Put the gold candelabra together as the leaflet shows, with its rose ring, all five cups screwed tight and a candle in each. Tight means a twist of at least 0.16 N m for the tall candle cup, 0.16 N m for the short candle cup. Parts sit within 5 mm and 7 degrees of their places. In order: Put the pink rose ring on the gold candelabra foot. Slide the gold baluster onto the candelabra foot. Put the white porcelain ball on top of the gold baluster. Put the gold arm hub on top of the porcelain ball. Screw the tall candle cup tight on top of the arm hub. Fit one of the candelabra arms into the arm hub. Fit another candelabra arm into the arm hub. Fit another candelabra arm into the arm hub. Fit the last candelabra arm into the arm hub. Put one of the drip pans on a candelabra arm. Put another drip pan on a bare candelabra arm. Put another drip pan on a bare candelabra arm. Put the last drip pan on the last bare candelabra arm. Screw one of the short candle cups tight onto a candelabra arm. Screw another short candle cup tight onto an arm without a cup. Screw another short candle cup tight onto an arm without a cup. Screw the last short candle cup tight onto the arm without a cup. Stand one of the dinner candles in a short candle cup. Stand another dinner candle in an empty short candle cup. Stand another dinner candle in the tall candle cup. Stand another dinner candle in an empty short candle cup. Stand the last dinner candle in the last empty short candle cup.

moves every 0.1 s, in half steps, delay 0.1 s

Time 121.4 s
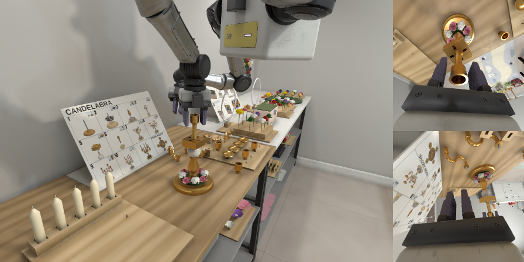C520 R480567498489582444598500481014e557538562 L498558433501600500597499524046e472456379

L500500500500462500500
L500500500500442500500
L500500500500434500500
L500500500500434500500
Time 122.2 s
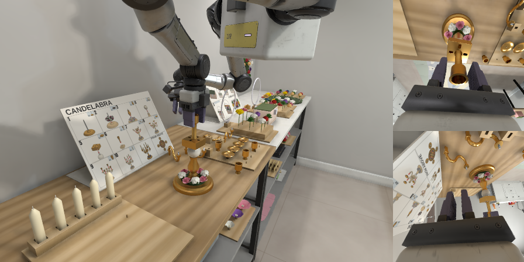C520 R480567498489582444598500481014e557538562 L498558433500600501549499587046e475468368

L502500500500436500500
L500500500500434500500
L500502500500434500500
L500502500500434500500
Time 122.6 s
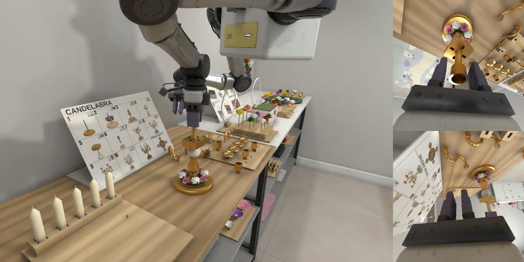C520 R480567498489582444598500481014e557538562 L498558433500600501505499600046e477474363

L500500500500436500500
L500500500500436500500
L500500500500434500500
L500500502500434500500
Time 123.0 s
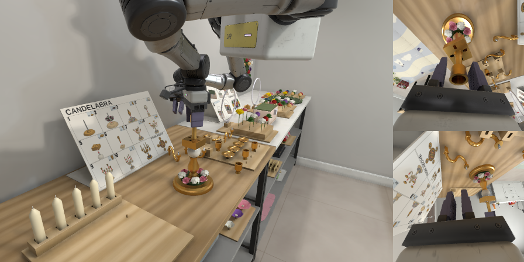C520 R480567498489582444598500481014e557538562 L498558433500600501460499592046e480481359

L500500500498434500500
L500500500498436500500
L500502500500436500500
L500500500500434500500
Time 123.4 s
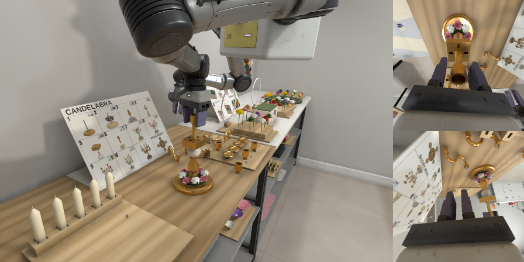C520 R480567498489582444598500481014e557538562 L498558433500600500423500564046e483488357

L500500500500434500500
L500500500500436500500
L500500500500436502500
L502500500500434500500
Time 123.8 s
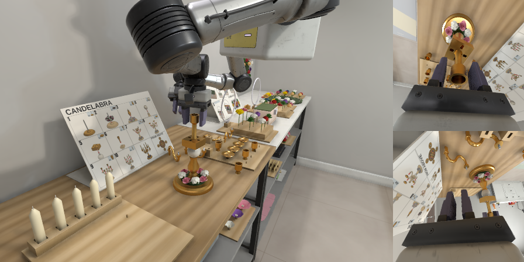C520 R480567498489582444598500481014e557538562 L498558433500600500403500523046e486495354

L500500500500434500500
L500502500500434500500
L500502500500450500500
L500500500500474500500
